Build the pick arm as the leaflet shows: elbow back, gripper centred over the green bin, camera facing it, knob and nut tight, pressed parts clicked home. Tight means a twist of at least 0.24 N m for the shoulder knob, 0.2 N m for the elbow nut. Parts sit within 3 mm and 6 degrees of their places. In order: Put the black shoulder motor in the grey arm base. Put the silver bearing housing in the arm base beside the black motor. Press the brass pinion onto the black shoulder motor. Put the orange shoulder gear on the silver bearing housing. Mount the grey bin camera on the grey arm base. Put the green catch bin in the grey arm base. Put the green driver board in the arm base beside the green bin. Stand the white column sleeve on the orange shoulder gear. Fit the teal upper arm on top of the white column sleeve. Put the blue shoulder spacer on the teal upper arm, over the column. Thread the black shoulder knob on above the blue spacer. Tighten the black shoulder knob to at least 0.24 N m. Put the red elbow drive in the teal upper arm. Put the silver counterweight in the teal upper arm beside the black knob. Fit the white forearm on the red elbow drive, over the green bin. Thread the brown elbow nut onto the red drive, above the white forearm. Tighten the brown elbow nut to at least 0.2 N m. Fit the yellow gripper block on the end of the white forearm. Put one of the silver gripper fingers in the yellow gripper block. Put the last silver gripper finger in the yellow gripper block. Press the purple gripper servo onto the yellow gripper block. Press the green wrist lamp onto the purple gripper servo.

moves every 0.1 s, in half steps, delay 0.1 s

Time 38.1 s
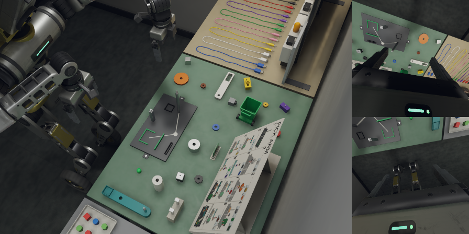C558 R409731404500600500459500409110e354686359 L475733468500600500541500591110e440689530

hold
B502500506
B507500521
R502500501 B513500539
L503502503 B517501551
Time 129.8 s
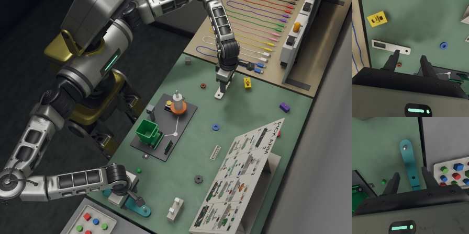C558 R439790343500600500452500412058e371715329 L533779457500600500452500412056e511708524

R500556500
R500552500
R500540500
R500528500
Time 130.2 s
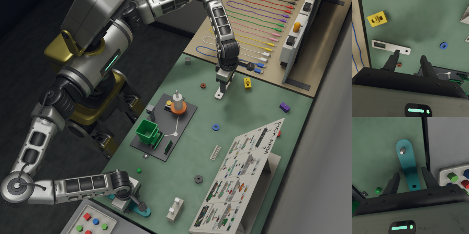C558 R439801343500600500452500412058e375718328 L533779457500600500452500412056e511708524

R500514500
hold
hold
R500500500500498500460
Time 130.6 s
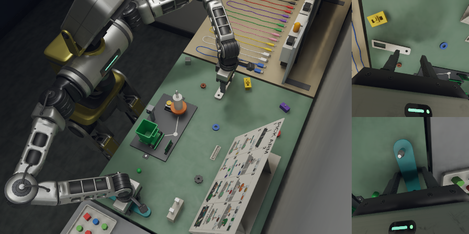C558 R439806343500600500452500412058e376719328 L533779457500600500452500412056e511708524

R500500500500498500460
R500500500500500500460
R500500500500500500490
R500498500500500500490
R500498500500500500490
hold
R500500500
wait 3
R500478500
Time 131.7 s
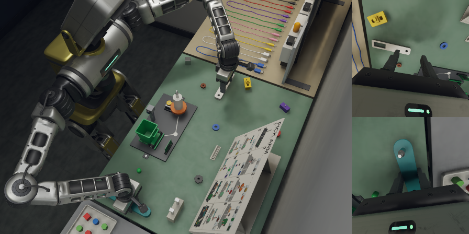C558 R439806343500600500453500412035e376719328 L533779457500600500453500412056e511708524

R500454504500502500500
R505430519500508500500
R507420540500514500500
R508428562500522500500
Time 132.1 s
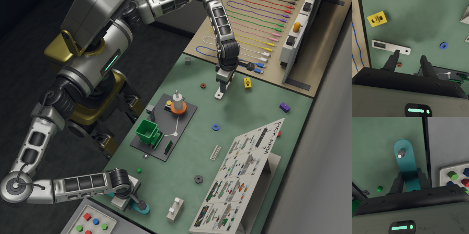C558 R439800343500600500452500412035e373717328 L533779457500600500452500412056e511708524

R510446581500530500500
R512458593502534501500e551476494
R514464598502536501500
R517468597500538500500
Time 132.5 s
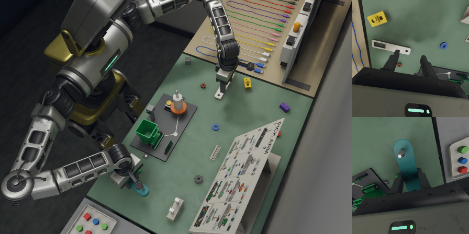C558 R441785360500600500434500425035e379714328 L533779457500600500453500412056e511708524

R521468597500538500500
R526468594502536501500
R533468595503536499500
R540468592503536499500e612466534
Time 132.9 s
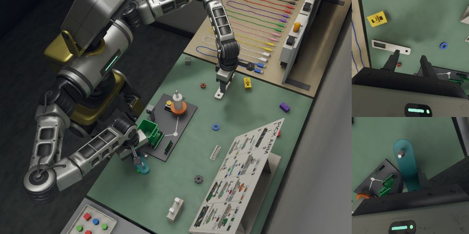C558 R445778378500600499418499442035e399708328 L533779457500600500452500412056e511708524

R546468590502536501500e612462545
R554468587502536501500e605466555
R557468584501536498500e595472561
R563468580501534498500e585474566
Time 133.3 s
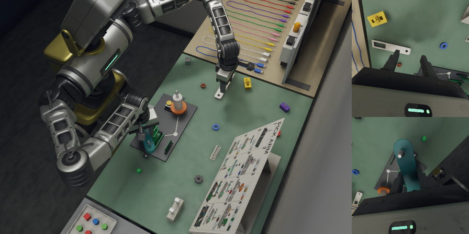C558 R453772398499600500406499465035e423700338 L533779457500600500452500412056e511708524

R565470576501534498500
R567472575500532500500
R567470575501532498500
R562472573503530499500
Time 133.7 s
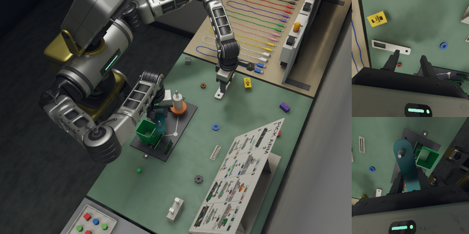C558 R469765416500600499400500493035e440695352 L533779457500600500452500412056e511708524

R555478563501528498500
R538498543501518498500
R521516522501510498500
R508516508
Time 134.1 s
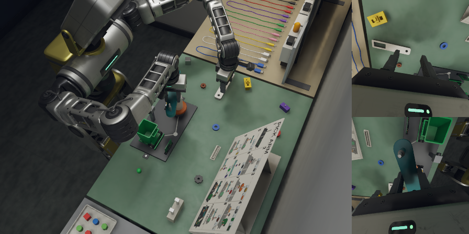C558 R480761430500600500401500512035e449694366 L533779457500600500452500412056e511708524

hold
hold
hold
hold
hold
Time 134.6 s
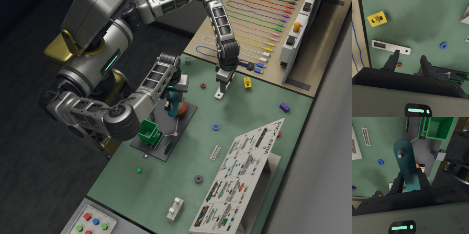C558 R481763431500600500401500514035e450695367 L533779457500600500452500412056e511708524

hold
R500504500
R500508500
R500514500499498502500
R500518500
R500524500500500500500e503504503
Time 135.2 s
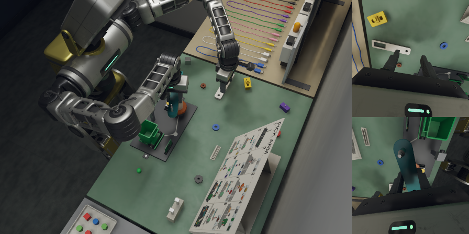C558 R481764431500600500401500513035e450696367 L533779457500600500452500412056e511708524

R500530500
R500534500
R500536500
R500532500
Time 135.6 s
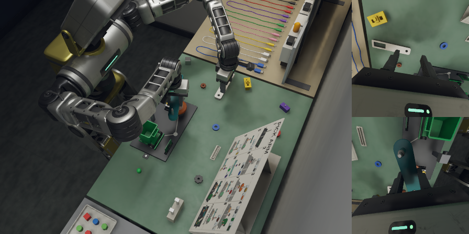C558 R481771431500600500401500513035e451698367 L533779457500600500452500412056e511708524

R500524500
R500512500
R500504500
hold
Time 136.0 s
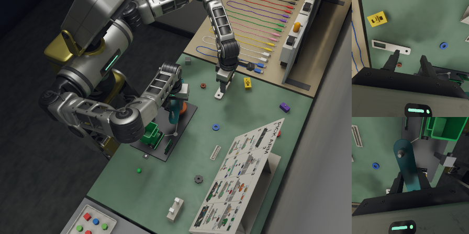C558 R481776431500600500401500513035e452701368 L533779457500600500452500412056e511708524

hold
R500502500500500500513
hold
hold
hold
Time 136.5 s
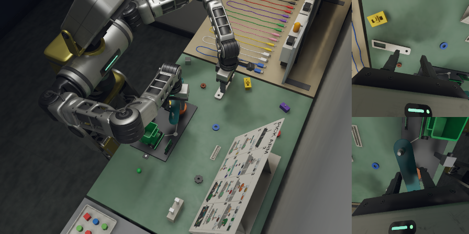C558 R481776431500600500401500513048e452701368 L533779457500600500453500412056e511708524

hold
hold
R500478500 L492506479
R499452497500498500500 L484514456
R497434481500492500500 L476520430e517496436
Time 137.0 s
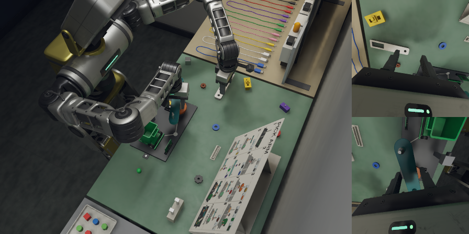C558 R481773431500600500401500513048e452700368 L532780454500600500453500412056e512708522

R495434463500482500503 L470524415
R493460442500474500500 L467526405
R489496430500466500503 L467530405
R490518423499464502500 L470540415
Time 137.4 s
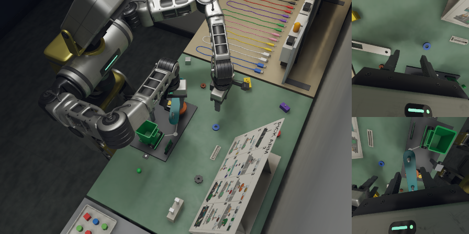C558 R480762422501600500400501498054e446695361 L525785436500600501452500412056e515709506

R491526422499464502500 L474546430
R497528422500462500500 L485544459
R506526422500462500500 L495536482
R514526423498464499500e465516465 L499522497
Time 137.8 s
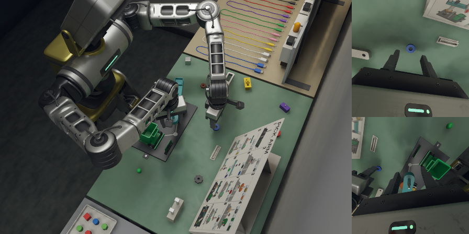C558 R478767407500600500403500475054e438700349 L521793424500600501452501412056e516714491

R525526424498464499503 L500508500
R536526422500462500500
R546526420500462500500
R555526419500462500500 L500500500
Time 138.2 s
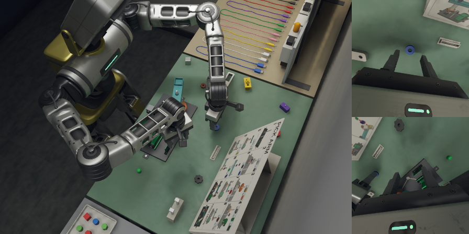C558 R485773388500600501416500446057e431705342 L521796423500600500453500412056e516716491

R558530423498464499500
R556540426498466499500
R551552433500468500500
R537564451500476500500
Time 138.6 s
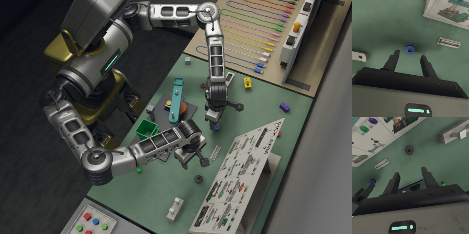C558 R495779374500600500430500429057e432711341 L521796423500600500453500412056e516716491

R524570469498484499500
R513560486
R506544496
R503522499
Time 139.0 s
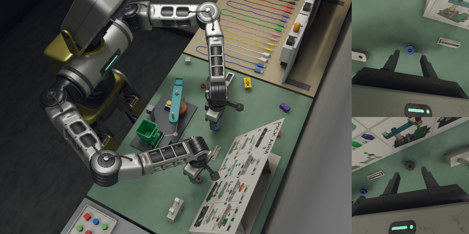C558 R501794366500600500440500420057e435719343 L521796423500600500453500412056e516716491

hold
hold
R499500502500498500500
hold
R500500500
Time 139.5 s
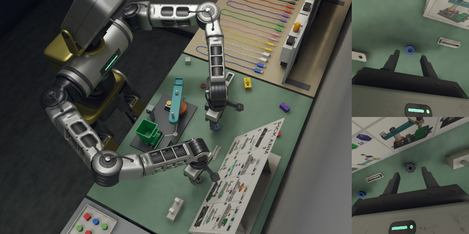C558 R501796366500600500440500420057e436720344 L521796423500600500453500412056e516716491

L500502500
L500516500
L499532502
L501538503
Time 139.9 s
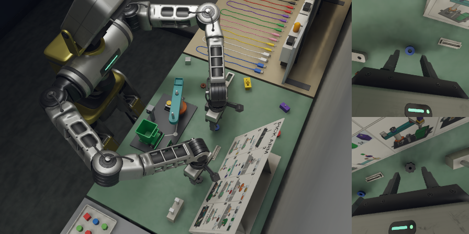C558 R501796366500600500440500420057e436720344 L521797423500600500453500412056e516717490

L502536501
L500530500
L500522500
L500510500
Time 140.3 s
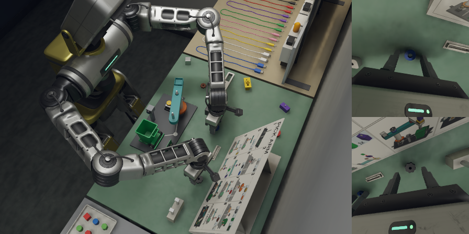C558 R501796366500600500440500420057e436720344 L521805424500600500452500412056e516721489

L500502500
hold
L500500500500500500460
L500500500500500500460
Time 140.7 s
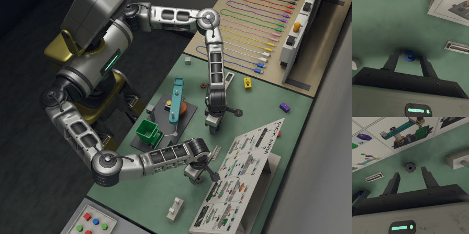C558 R501796366500600500440500420057e436720344 L521806424500600500452500412056e515721489

L500500500500500500460
L500500500500500500490
L500500500500500500490
L500500500500500500490
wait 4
L500478500
L500452500
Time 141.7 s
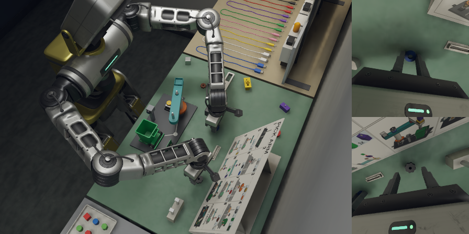C558 R501796366500600500440500420057e436720344 L521806424500600500452500412029e515721489

L494426499e501452513
L483412499
L471404501
L458408501
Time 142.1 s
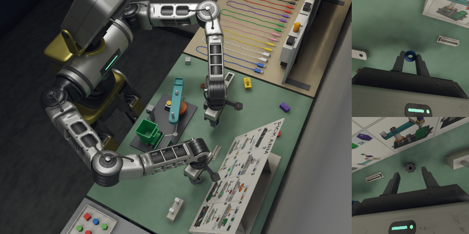C558 R501796366500600500440500420057e436720344 L520795423500600500452500412029e516713491

L444418513
L432428525
L426440540
L422448549
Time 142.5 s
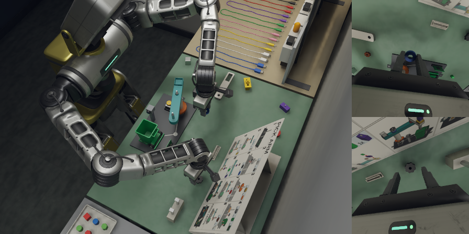C558 R501796366500600500440500420057e436720344 L508774426500600500452500412029e515703496

L421456555e490466542
L421458555e488466538
L427462553e487472534
L433470547e490478528
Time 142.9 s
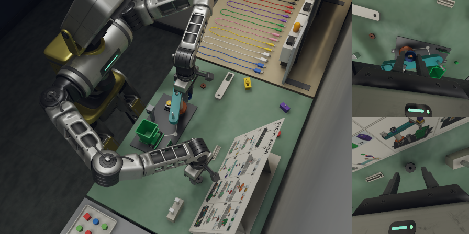C558 R501796366500600500440500420057e436720344 L492764437501600500452500412029e512696505

L452492534
L474512519
L490514507
L497506501
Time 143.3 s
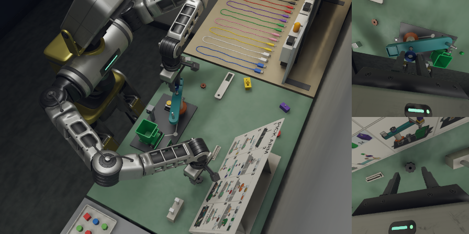C558 R501796366500600500440500420057e436720344 L481761445500600500453500412029e511693509

hold
hold
hold
L506508496
L512514492
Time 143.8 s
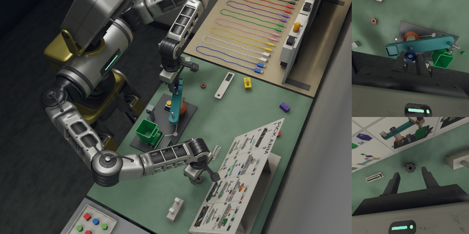C558 R501796366500600500440500420057e436720344 L481762445500600500452500412029e511694509

L510518493
L503518497
L500522500
L499524502
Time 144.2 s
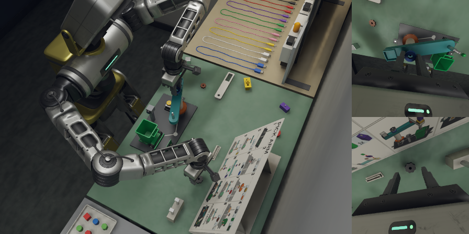C558 R501796366500600500440500420057e436720344 L483766444500600500452500412029e512696507

L500524500
L500518500
L500510500
hold
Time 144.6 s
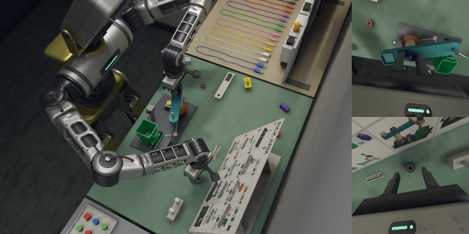C558 R501796366500600500440500420057e436720344 L483770444500600500452500412029e513698507

hold
hold
L500500500500500500510
L500500500500500500508
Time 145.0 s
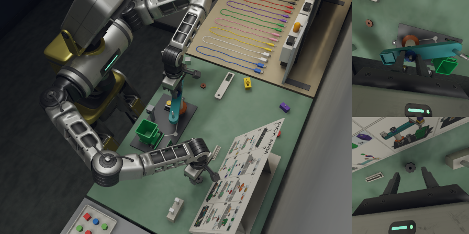C558 R501796366500600500440500420057e436720344 L482771444500600500452500412029e513698507

hold
hold
hold
hold
R500516500 L500484500
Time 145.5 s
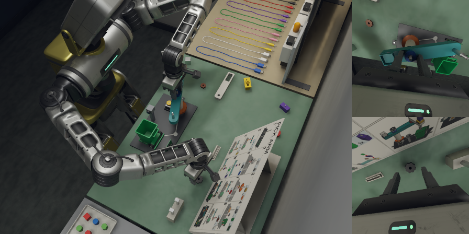C558 R501796366500600500440500420057e436720344 L482771444500600500452500412037e513698506

R499532502 L500468500
R499540502 L500464500
R500538500 L500470500
R500530500 L500482500
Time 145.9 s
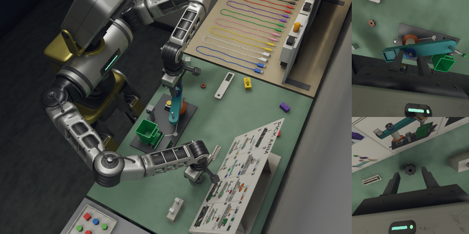C558 R501801366500600500440500420057e436723344 L482766444500600500452500412037e512696508

R500522500
Re503498503
R500504500
hold
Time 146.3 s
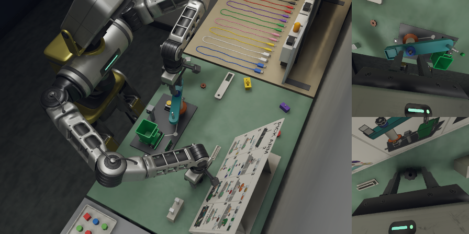C558 R501806366500600500440500420057e437725345 L482763444500600500452500412037e512695508

R499502502500500500460
R500498500500500500460
R500498500500500500460
R500500500500500500470
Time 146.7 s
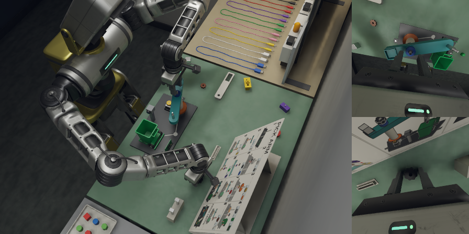C558 R501806366500600500440500420030e437725345 L482763444500600500452500412037e512694508

hold
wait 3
R500476500 L526502496499500497503
R502452505500498500500 L552502490496500494508
R505428519500492500500 L581504485495500491500
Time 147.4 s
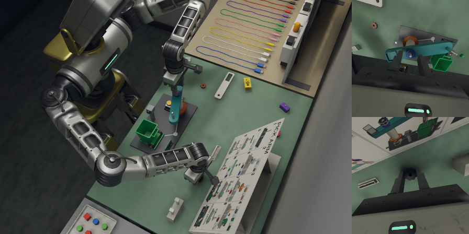C558 R501803367500600500440500420030e437724345 L486764443501600500452500412045e512695508

R507418540500484500500 L599504482495500491506
R510424561500474500500 L608504482494500489500
R512442577500466500500 L611504481494500489505e500506509
R515456585500462500500 L613506482493500486500
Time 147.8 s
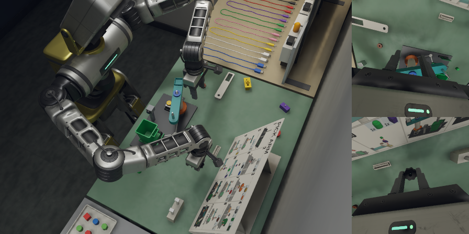C558 R502789374500600500450500414030e438716346 L504764440507600496452500412051e512698512

R512462586500462500500 L614506484493500486503
R510464587500464500500 L613510495491500485500
R503464587502464501500 L615512502490500483500
R497464586502462501500 L612518514491500481500
